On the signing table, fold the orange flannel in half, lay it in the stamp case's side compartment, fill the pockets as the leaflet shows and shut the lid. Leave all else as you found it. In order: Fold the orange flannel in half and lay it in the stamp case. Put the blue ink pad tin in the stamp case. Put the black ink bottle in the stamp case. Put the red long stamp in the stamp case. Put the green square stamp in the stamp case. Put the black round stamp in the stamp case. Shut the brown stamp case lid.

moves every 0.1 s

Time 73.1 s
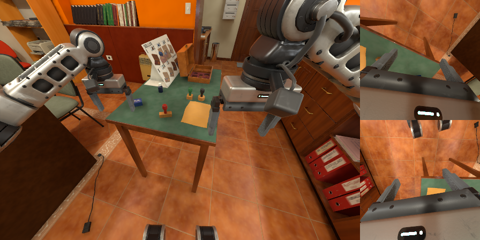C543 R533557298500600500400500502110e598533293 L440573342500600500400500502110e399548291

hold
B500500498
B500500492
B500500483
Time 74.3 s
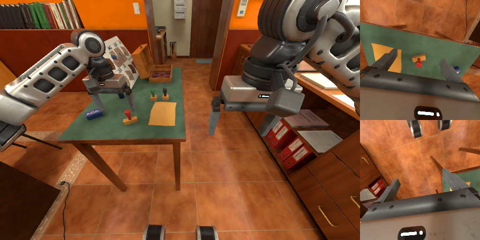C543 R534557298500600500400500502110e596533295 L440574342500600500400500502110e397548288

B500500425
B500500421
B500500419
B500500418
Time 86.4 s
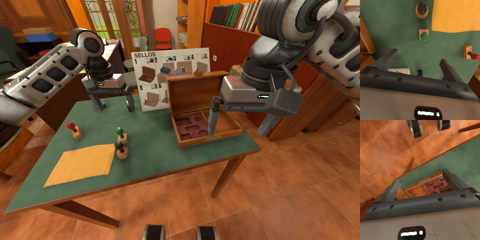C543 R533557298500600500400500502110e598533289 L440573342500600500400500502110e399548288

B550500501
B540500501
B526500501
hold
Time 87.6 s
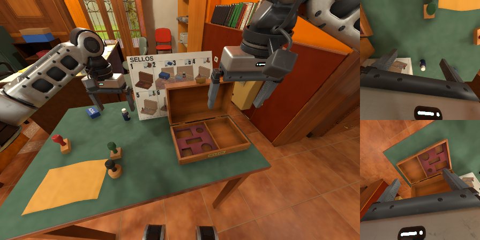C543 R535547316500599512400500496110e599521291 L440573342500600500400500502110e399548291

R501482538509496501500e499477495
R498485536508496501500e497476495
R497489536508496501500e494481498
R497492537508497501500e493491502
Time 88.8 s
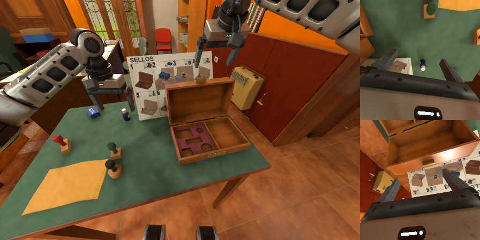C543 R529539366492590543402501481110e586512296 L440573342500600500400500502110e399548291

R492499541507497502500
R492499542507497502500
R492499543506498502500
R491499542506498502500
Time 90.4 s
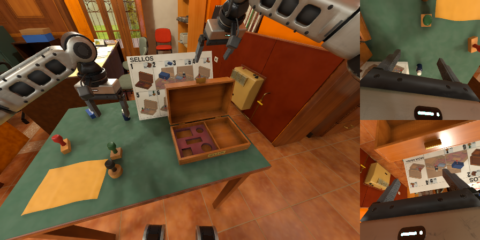C543 R531538375488586549403500476110e583514298 L438575334500600500400500498089e392544285

R516502462495500499500 L495503484500498500500e486491487
R517502463495500499500 L495503484499497500494e487490487
R519503464495500499500 L496503484499497500500e488489488
R520503464495500499500 L497503483500497500494e488490487
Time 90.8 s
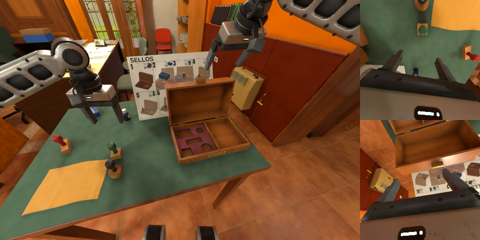C543 R539539359489589544403500476110e595514292 L436576327500600500400500494077e386540280

R521504464495500499500 L495503482500497500500
R522502464495500499500e525499480 L494502482500497499494
R521502465495500499500 L495503483500498499500
R519502465495500500500 L495503484500498500494
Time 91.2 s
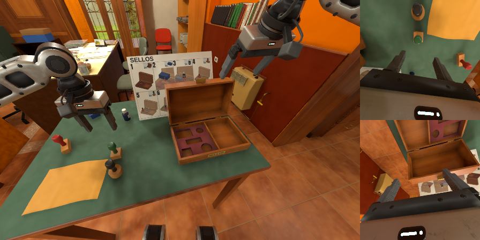C543 R548541344490592538403500476110e606515283 L434578320501600500401501490065e382539273

R520502466495500500500 L495504484499497500500
R521502468496500499500 L496504484500497500494
R521505469496500499500 L496504483500497500500
R520508469496501499500 L496503483500497500494
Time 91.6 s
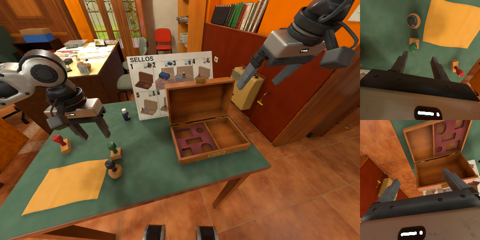C543 R557542329491594533403499476110e615518274 L432579312500600500401500485053e378539267

R522511468495502499500 L496502483500498500500
R524513468496502499500 L496502483500498500494
R525515469496502499500 L496503483499497500500
R525517471496502499500 L496504483499497500494
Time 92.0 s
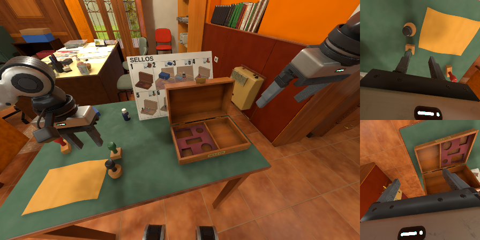C543 R567548316494596528402500479110e623522261 L430580305500600500402500481041e375538261

R524518471496502499500 L496504483500497500500
R524518471496502499500 L496504483500497500494
R525519471496502499500 L496503483500498500500
R525520472496502499500 L496503484500498500497
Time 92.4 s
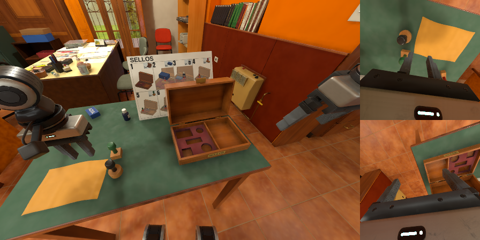C543 R578556303496597523402500482110e629528245 L429582298500600500403500478032e373536253

R521517477497502500500 L496502486500498500500
R516512485497502500500 L496501489499498500500
R509506493 L498501495
hold
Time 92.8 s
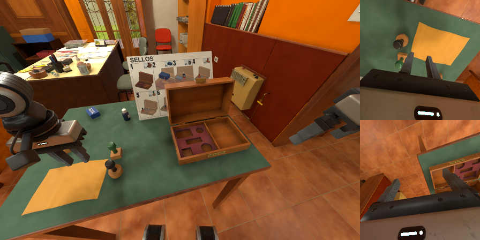C543 R584561297496598520401499484110e630530234 L427582294500600500403500475032e371535249

R500500500
L500500500
L500501500
L500505500
L501510500
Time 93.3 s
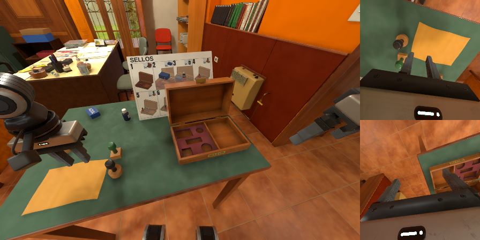C543 R584561297496598520401499484110e630530234 L427583294500600500403500476032e371535249

L501514500500501500500
L502518500501502500500
L502521500
L501521500500501500500
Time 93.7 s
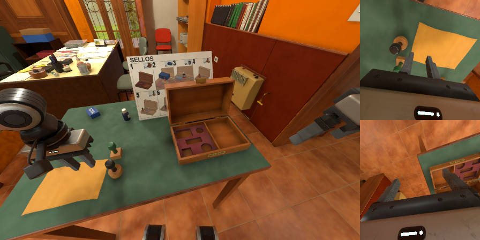C543 R584561298496598520401499484110e630530234 L428591294500600500403500477032e372536249

L501521501500501500500
L501521501500501500500
L501521502500501500500
L500520502500501500500
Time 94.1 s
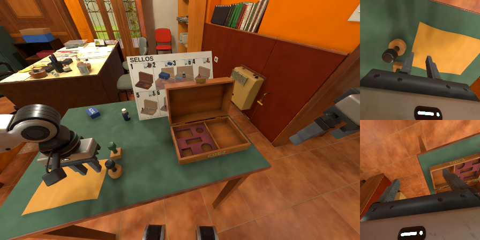C543 R584561298496598520401499484110e630530234 L429600294500600500402500479032e372539250

L501517502
L502512501501501500500
L501506500
hold
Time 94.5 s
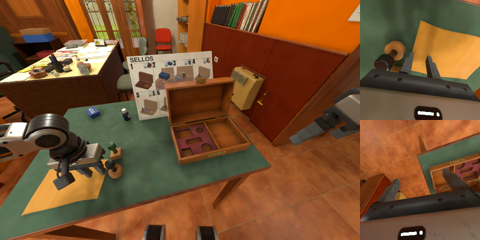C543 R584561298496598520401499484110e630530234 L429606295500600500402500480032e372541251

hold
L500502500
L500504500
L500506499
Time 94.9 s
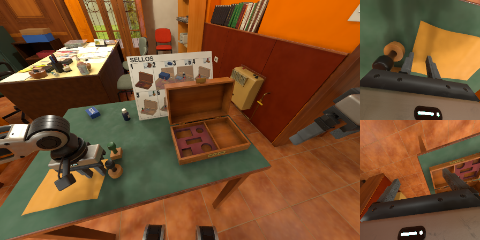C543 R584561298496598520401499484110e630530234 L429607295500600501402500480032e372541251

L500507498
L500507498499500500500
L500507498
L500509498
L500510498
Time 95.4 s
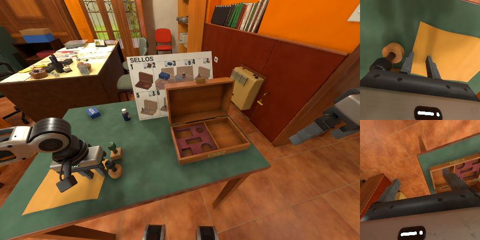C543 R584561298496598520401499484110e630530235 L429608295500600501402500480032e372541251

hold
hold
L500509498
L500507498
L500505499
L500503499
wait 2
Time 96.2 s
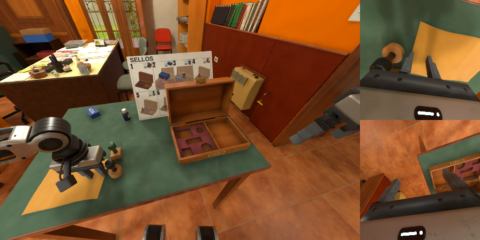C543 R584561298496598520401499484110e630530234 L429608295500600500402500480032e372541251

L500503499500500500494
hold
hold
hold
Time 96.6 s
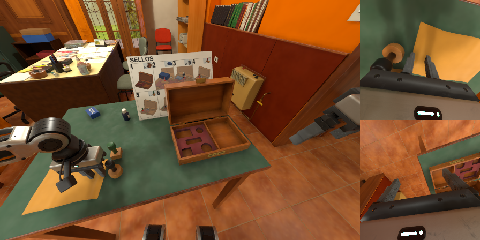C543 R584561298496598520401499484110e630530234 L429608295500600501402501480027e372541251

L500503499499500501495
hold
hold
hold
L499503499500500500495
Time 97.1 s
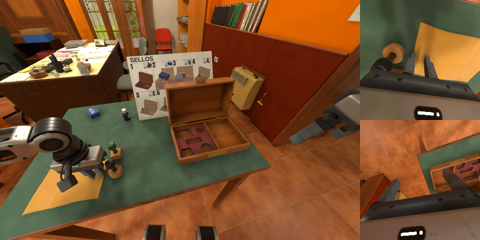C543 R584561298496598520401499484110e630530234 L429608295500600500402500480022e372541251

hold
hold
hold
L499503499499500500495
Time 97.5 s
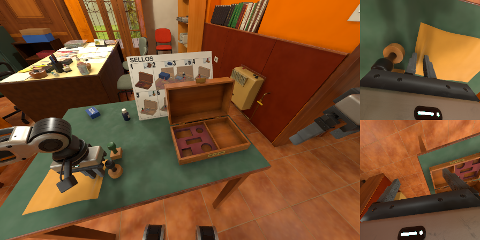C543 R584561298496598520401499484110e630530234 L429608294500600501402501480013e372541251

hold
hold
hold
L499503499499500501496
hold
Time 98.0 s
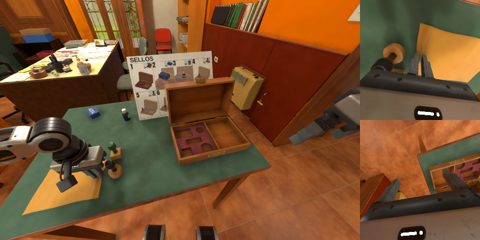C543 R584561298496598520401499484110e630530234 L429608294500600500402500480008e372541251

hold
hold
L498503499500500500497
hold
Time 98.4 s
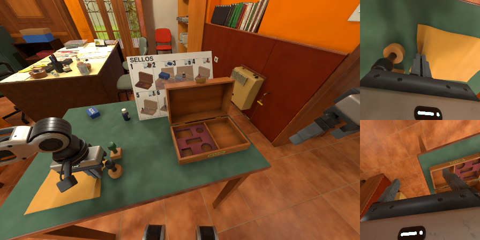C543 R584561298496598520401499484110e630530234 L429608294501600501402501480002e372541251

L498503499499500501505
L498503499499500501500
L499503499500500500495
hold
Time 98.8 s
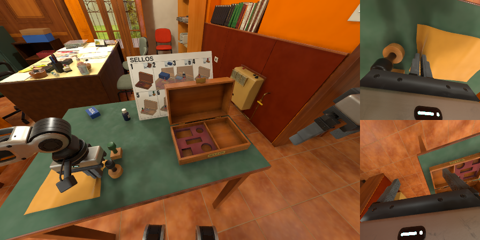C543 R584561298496598520401499484110e630530234 L429608294501600501402501480002e372541251

hold
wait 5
L498499499
L497495499
L497490500500500499500
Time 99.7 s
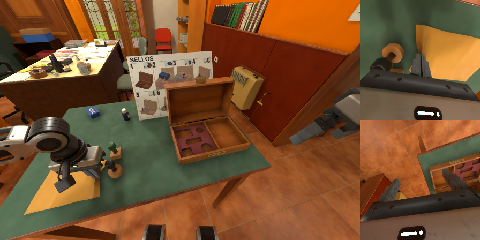C543 R584561297496598520401499484110e630530234 L429607294500600500402500480002e372541250

L496487500500500497500
L494487500501500497500
L494487500501500497500
L494487499501500496500
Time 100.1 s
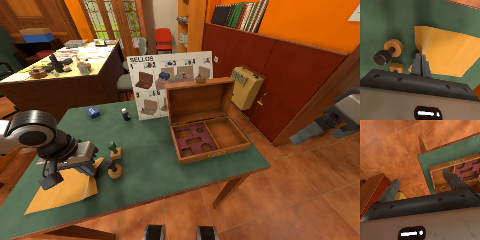C543 R584561298496598520401499484110e630530234 L426601294504600501402505480002e371537245

L494486498501500495500
L492487498501500494500
L491488498501500494500
L489489498501500494500
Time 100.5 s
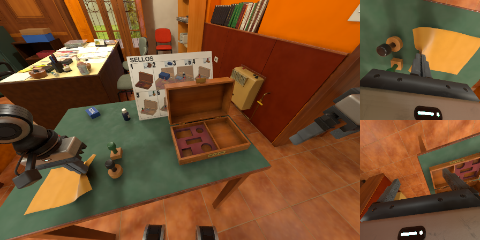C543 R584561298496598520401499484110e630530234 L423596293513599503403513480002e370531237

L488491498501500493500
L487494497501500493500
L487496497501500493500
L488498496501500494500e502493481
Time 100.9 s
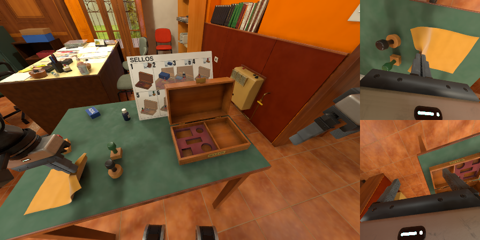C543 R584561298496598520401499484110e630530234 L418593292523597504405523481002e370526228

L488499496501500494500e502496482
L488499497502500494500
L487499498502500494500
L487500497501500494500
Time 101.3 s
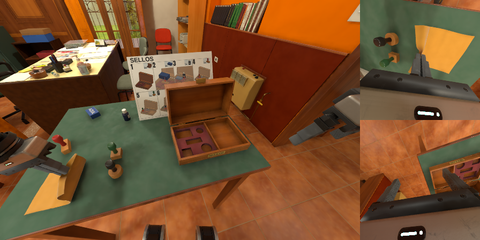C543 R584561298496598520401499484110e630530234 L412592291531595507407532481002e372524220

L487500496501500494500
L486501496501500494500
L486502497501500494500
L489501498501500495500
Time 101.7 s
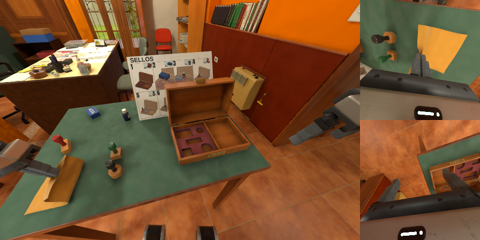C543 R584561298496598520401499484110e630530234 L406593289540591508410541482002e373523216

L492500499501500496500
L496500499
hold
L500500500
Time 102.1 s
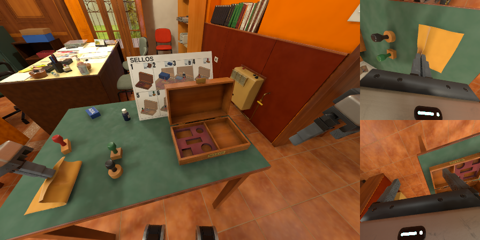C543 R584561298496598520401499484110e630530234 L404593289543590509412544482002e373523215

hold
hold
hold
hold
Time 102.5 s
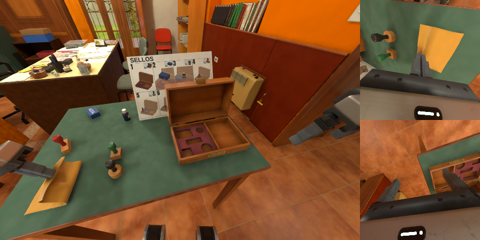C543 R584561298496598520401499484110e630530234 L404593289543590509412544482002e373523215

hold
hold
hold
hold
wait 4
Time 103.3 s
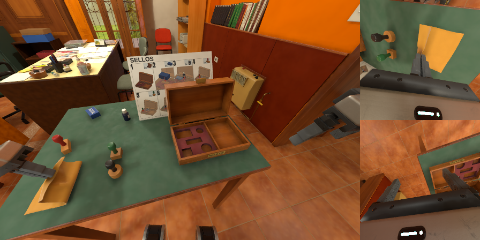C543 R584561298496598520401499484110e630530234 L404593289543590509412544482002e373523215

L497501499500500499500
L494502499500500498500
L492504499501500496500
L491506498501500496500
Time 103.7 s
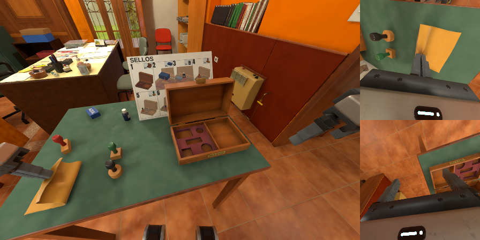C543 R584561298496598520401499484110e630530234 L402594288546588509414547483002e373523215

L490507497501500496500
L489507497501500496500
L489508497501500496500
L490509498501500496500
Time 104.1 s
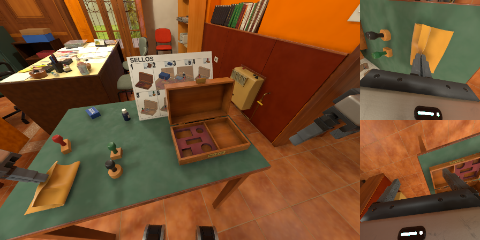C543 R584561298496598520401499484110e630530234 L397597287552585511417553483002e373523214

L492510499501500496500
L492510499500500497500
L492510498500500497500
L492509497501500497500
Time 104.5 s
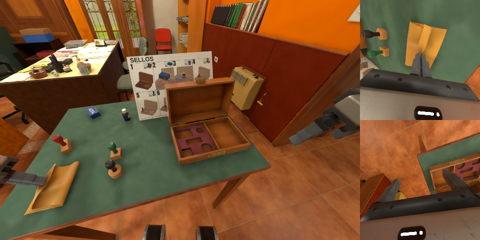C543 R584561298496598520401499484110e630530234 L393602286556582511419557484002e373524216

L494507498501500498500
L496505499500500498500
L498503500
hold
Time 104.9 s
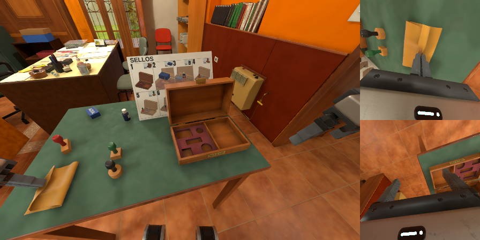C543 R584561298496598520401499484110e630530234 L392604286558581511421559484002e372525217

hold
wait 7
L498500500
L497500500500500500514
L497500500500500500508
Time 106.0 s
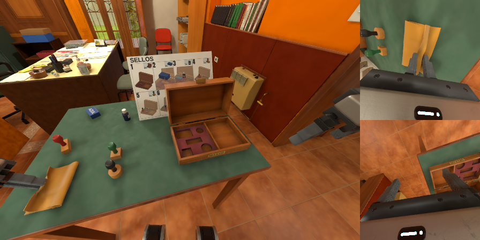C543 R584561298496598520401499484110e630530234 L391604286558581511421559484013e372525217

L498500500500500500506
L499499500
L499498499500500500507
L497497499
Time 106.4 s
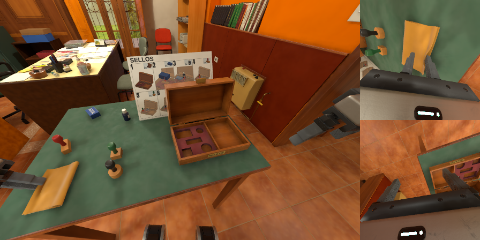C543 R584561298496598520401499484110e630530234 L390603286558581511421559484028e372525217

L496497499
L492497498
L488496498
L486493498
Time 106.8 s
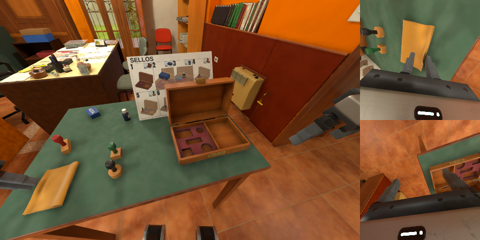C543 R584561298496598520401499484110e630530234 L386601285558581511421559484028e372525216

L486490497
L491487498500500502500
L497484500499500505500
L502481499498500509500
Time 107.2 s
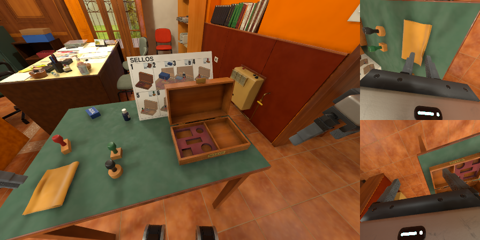C543 R584561298496598520401499484110e630530234 L383595284553584511418554483028e373524214

L504480499497500512500
L505485499497500513500
L506493500498500512500e502498496
L507498501498500511500
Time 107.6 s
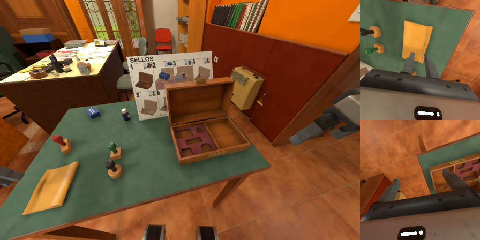C543 R584561297496598520401499484110e630530234 L386590284537593508409537482028e375520211

L509500502498500510500
L512501502498500509500
L515502502498500509500
L517501503498500509500
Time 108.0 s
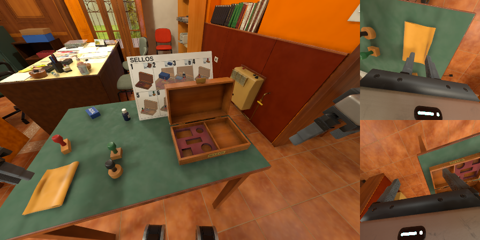C543 R584561298496598520401499484110e630530234 L391590285523597505405523481028e374519212

L518501503498500509500
L518500504498500509500
L519500504498500509500
L522501504498500509500
